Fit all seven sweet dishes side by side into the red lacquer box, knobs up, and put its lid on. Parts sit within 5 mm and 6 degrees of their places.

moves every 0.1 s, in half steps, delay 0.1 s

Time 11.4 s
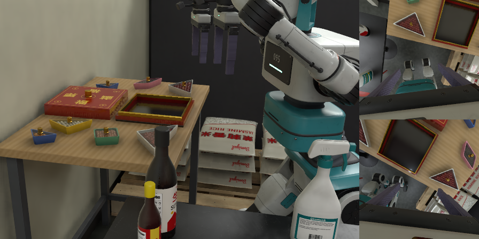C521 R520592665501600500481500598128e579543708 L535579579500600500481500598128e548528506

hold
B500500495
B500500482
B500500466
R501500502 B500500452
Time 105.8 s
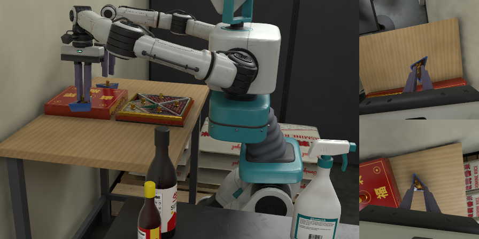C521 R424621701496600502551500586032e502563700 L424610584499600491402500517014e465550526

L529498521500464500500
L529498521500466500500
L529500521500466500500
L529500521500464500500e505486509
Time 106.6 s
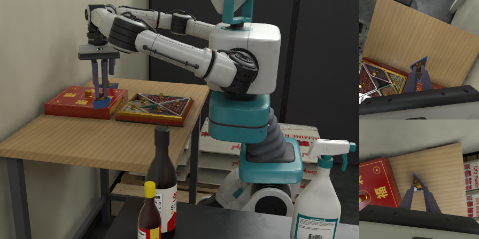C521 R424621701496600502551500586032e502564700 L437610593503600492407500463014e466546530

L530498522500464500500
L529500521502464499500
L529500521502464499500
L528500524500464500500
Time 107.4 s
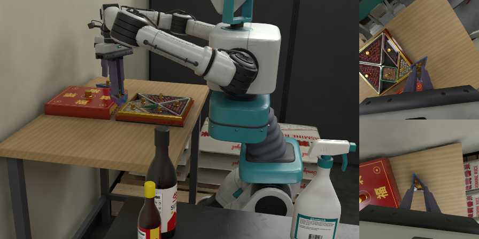C521 R424621701496600502551500586032e502564700 L450610603508600495441500419014e467543535

L531500524500464500500
L534500524500466500500
L535502526500466500500
L535502526500466500500
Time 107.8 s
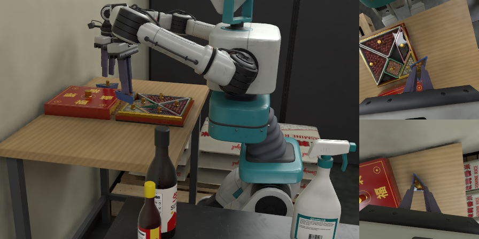C521 R424621701496600502551500586032e502564700 L457610608509600497465500406014e468541537

L534502527502466499500
L534502527502466499500
L538502529500466500500
L541504529500468500500
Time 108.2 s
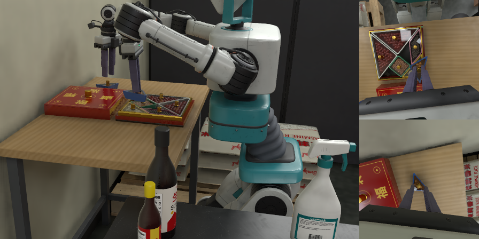C521 R424621701496600502551500586032e502564700 L465610614509600500492500400014e469539540

L542504531500470500500
L540506532500472500500
L540510532500478500500
L535514529502486499500
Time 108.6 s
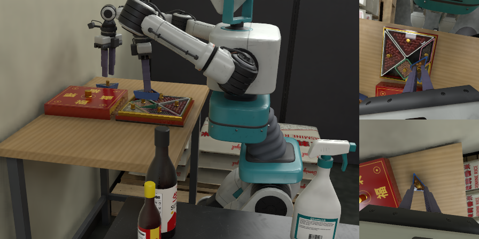C521 R424621701496600502551500586032e502564700 L474611621509600501515500401014e472537546

L522520518502494499500
L509526508e501504512
L501524502
L500518497500500500500
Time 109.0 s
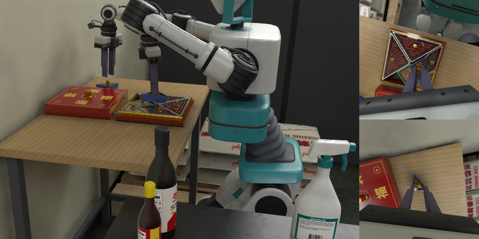C521 R424621701496600502551500586032e502564700 L479615625509600502522500402014e473537550

L500514500
L498508501
hold
hold
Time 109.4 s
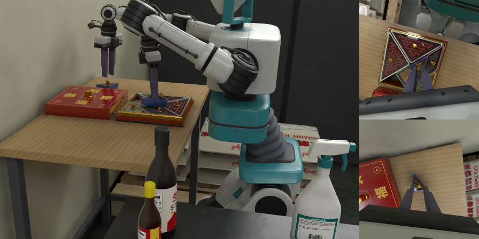C521 R424621701496600502551500586032e502564700 L479619625509600502522500402014e472538550

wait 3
L502502499
L500504497
L500506497
L502508499
L502510499
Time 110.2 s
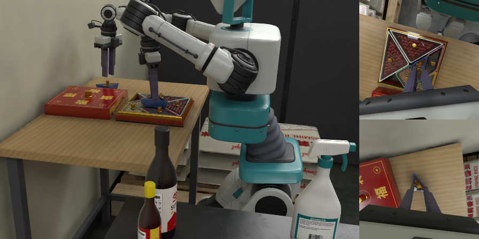C521 R424621701496600502551500586032e502564700 L479620625509600502522500402014e472538550

L502510499
L502508499
L500510500
L500510500
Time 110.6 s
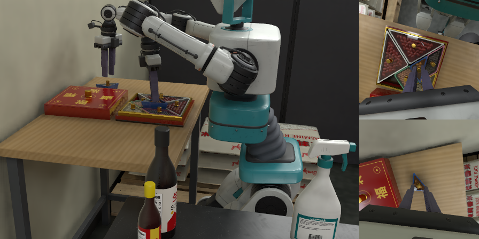C521 R424621701496600502551500586032e502564700 L480622625509600502522500402014e472539550

L500510500
L500510500
L501510502
L501508502
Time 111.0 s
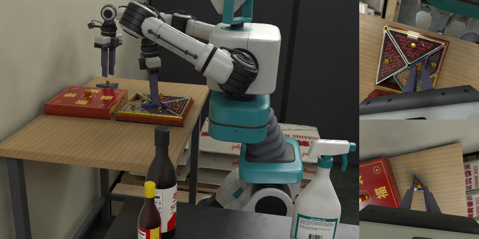C521 R424621701496600502551500586032e502564700 L480625625509600502522500402014e471540550

L500508500
L499508498
L500508500
L500506500
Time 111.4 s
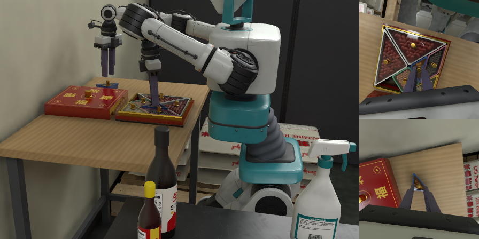C521 R424621701496600502551500586032e502564700 L480626625509600502522500402014e471541551

L500504500
L500504500
L500504500
hold
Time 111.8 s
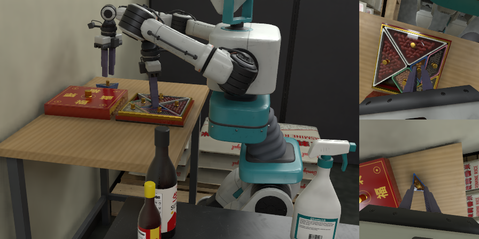C521 R424621701496600502551500586032e502564700 L480628625509600502522500402014e471542551

L500502500
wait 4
L500502500500500500514
L500502500500500500512
hold
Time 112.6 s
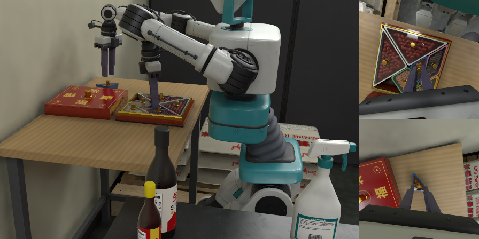C521 R424621701496600502551500586032e502564700 L480628625509600502522500402014e471542551

hold
hold
hold
hold
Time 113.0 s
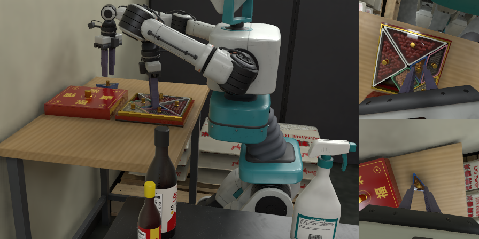C521 R424621701496600502551500586032e502564700 L480628624509600502522500402026e471542551

hold
L501492502
L501478502
L500460500
L500446497500500500514
L502442483
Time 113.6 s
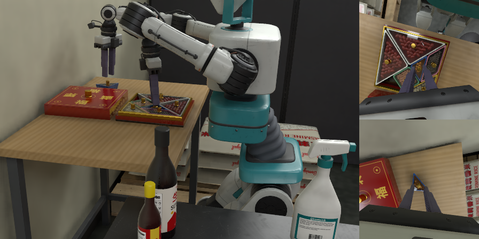C521 R424621701496600502551500586032e502564700 L480623625509600502522500402026e472539550

L503444462500500500531
L506460439
L508476425499500498523
L509480417
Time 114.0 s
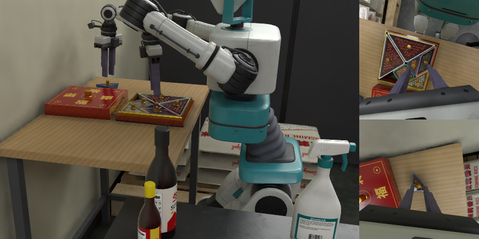C521 R424621701496600502551500586032e502564700 L481612617508600503522501402057e473533541

L508482415499500498517
L509486417
L510490419497500500516
L509492420
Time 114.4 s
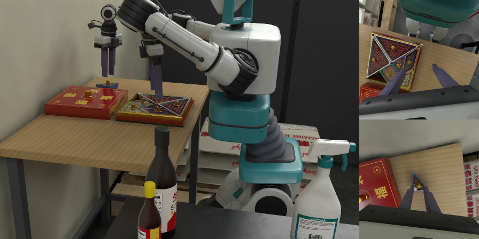C521 R424621701496600502551500586032e502564700 L483608598509600503522501402091e474531522

L507492418499500498517
L507492418
L507492421498500501503e529506424
L508494428e531506433
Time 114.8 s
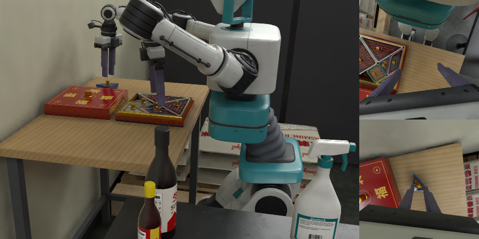C521 R424621701496600502551500586032e502564700 L484606580509600503522501402125e478533503

L506494439e527512444
L504496456e519512460
L504498472499500498500e514508476
L502500486
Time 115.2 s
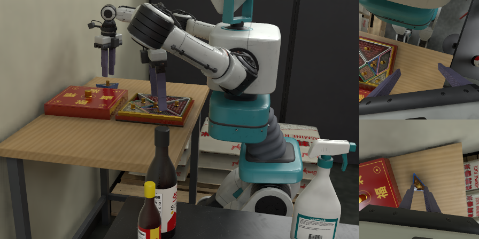C521 R424621701496600502551500586032e502563700 L486605567508600503522501402128e485535490

hold
L500500500
hold
R500502500
R499506498
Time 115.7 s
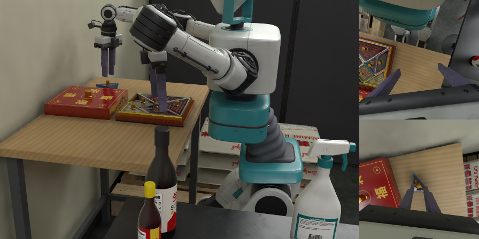C521 R424621701496600502551500586032e502564700 L486605565509600502522500402128e486536489

R497512500
R497516500
R498518501
R497520500e500502500
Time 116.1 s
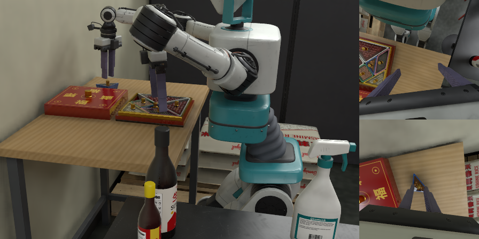C521 R424623701496600502551500586032e502565699 L486605565509600502522500402128e486536489

R497522500
R497518500
R500518500
R500514500
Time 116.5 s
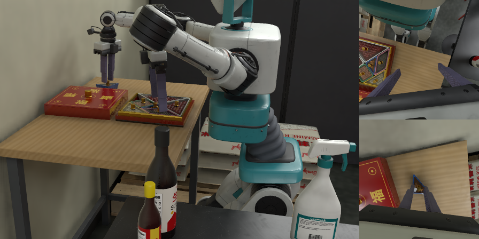C521 R423628701496600502551500586032e501566699 L486605565509600502522500402128e486536489

R500510500
R500506500
R500504500
hold
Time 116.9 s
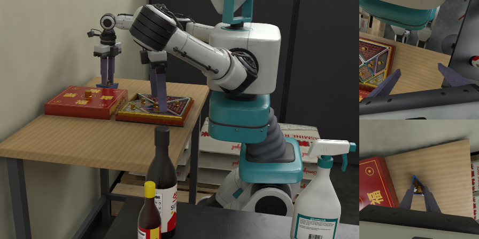C521 R423630701496600502551500586032e502567700 L486605565509600502522500402128e486536489

hold
hold
R500500500499500498468
hold
hold
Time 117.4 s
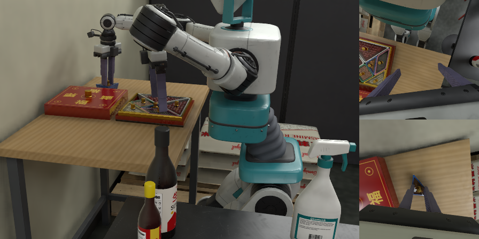C521 R423630701496600502551500586032e501567699 L486605565509600502522500402128e486536489

hold
hold
hold
hold
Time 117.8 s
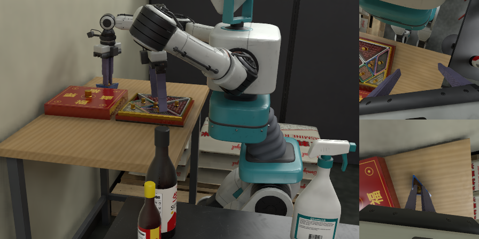C521 R423631701497600502551500586014e501567699 L486605565509600502522500402128e486536489

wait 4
R500498500
R500494500
R500490500
R500486500
R500484500
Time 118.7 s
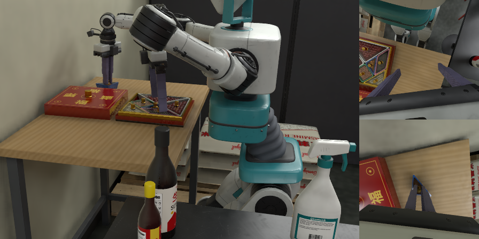C521 R423629701497600502551500586014e501567699 L486605565509600502522500402128e486536489

R500478500
R500472500
R499466498500498500500
R500464497500494500500
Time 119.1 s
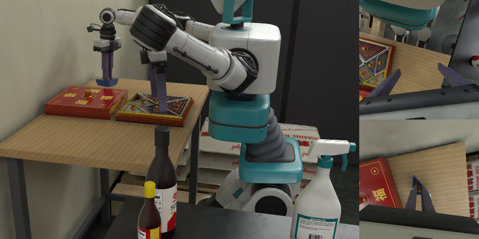C521 R423625701496600502551500586014e501565699 L486605565509600502522500402128e486536489

R502460496500490500500
R508458491500488500500
R515466481500484500500
R524476472500482500500
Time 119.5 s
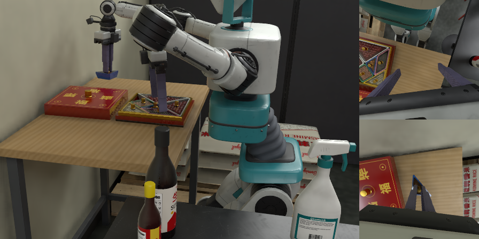C521 R424616700496600502545500589014e501561698 L486605565509600502522500402128e486536489

R527484466500480500500e523486523
R527488466500480500500e518488519
R525490468499478498500
R525494468499478498500
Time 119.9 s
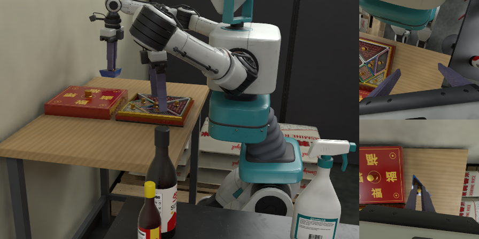C521 R430612692495600502529500596014e506559703 L486605565509600502522500402128e486536489

R527496466499478498500
R526498465499476498500
R525498468499476498500
R525500468500476500500
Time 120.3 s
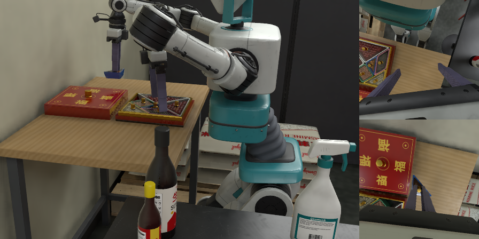C521 R436611684496600500511500599014e509559706 L486605565509600502522500402128e486536489

R525500468500476500500
R524498466499476498500
R524500466499476498500
R525502468500476500500
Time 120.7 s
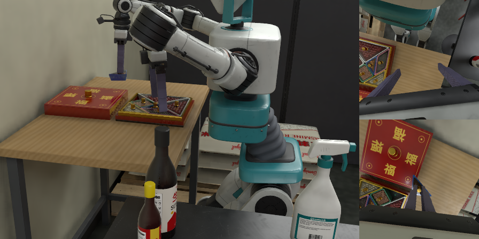C521 R441611678496600500494500600014e511559708 L486605565509600502522500402128e486536489

R525500468500476500500
R526500465499478498500
R526502465499478498500e504494502
R527502466500478500500
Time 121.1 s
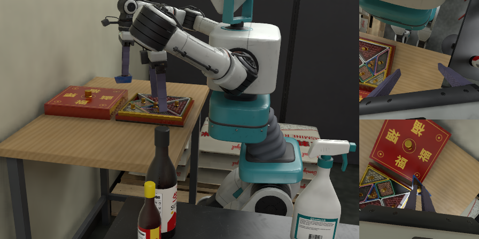C521 R446611670496600499476500597014e512560709 L486605565509600502522500402128e486536489

R527500466500478500500
R527500466499478498500
R529502465499480498500
R529504465500482500500
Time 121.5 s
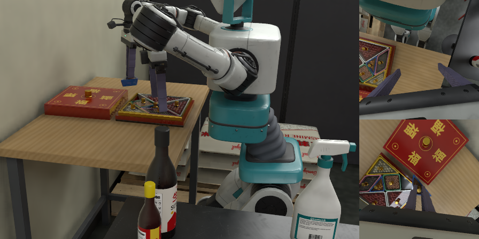C521 R453611662496600498458500591014e513559710 L486605565509600502522500402128e486536489

R527506464500484500500
R526508465499486498500
R522512470499492498500
R519518475500496500500
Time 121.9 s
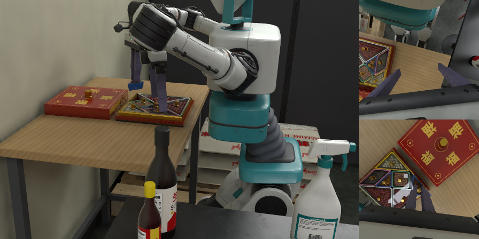C521 R459613654497600498448500585014e513560710 L486605565509600502522500402128e486536489

R512522486
R504524495
R500520500
R498514501
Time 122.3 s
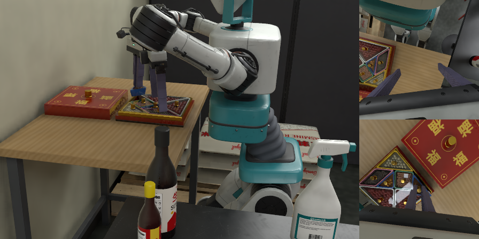C521 R461618651497600498447500585014e512562710 L486605565509600502522500402128e486536489

R498508501
R500504500
hold
R500500500
